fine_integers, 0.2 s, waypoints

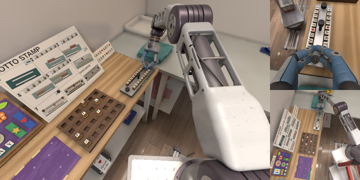R 896 139 31, -53 21 -82, 36 93 0, 0, tips 18 -4 145, 18 6 145, -18 17 146, -18 -16 145. Base. Head 2 52. Camera 278 193 578, 61 2 -79, 4 -100 0
89562,13854,3052,-4611,-24955,-1470,0,1841,-359,14506,1842,593,14534,-1842,1731,14567,-1842,-1620,14502,0,0,0,404,9095

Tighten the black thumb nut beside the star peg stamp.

89619,13971,3052,-6897,-24505,-2190,0,1841,1720,13169,1842,-2471,12472,-1842,-1549,12807,-1842,1579,12796,-3,-6,4,424,9095
